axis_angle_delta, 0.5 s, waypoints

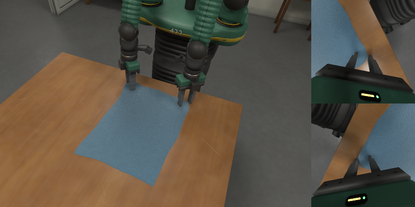R 429 -115 13, 2 2 -100, 68 73 3, 37. L 423 140 13, 2 -2 -100, -72 69 -3, 37. Base. Camera 1138 270 740, -65 -24 -72, -39 92 5

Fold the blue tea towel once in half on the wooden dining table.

right position: 0.8 0.6 -0.5; rotation: -0.14 0.68 -0.72 0.7; gripper: 1.4
left position: 0.8 -0.5 -0.5; rotation: 0.46 0.70 0.54 0.8; gripper: 1.6
base: 0.0 0.0 0.0
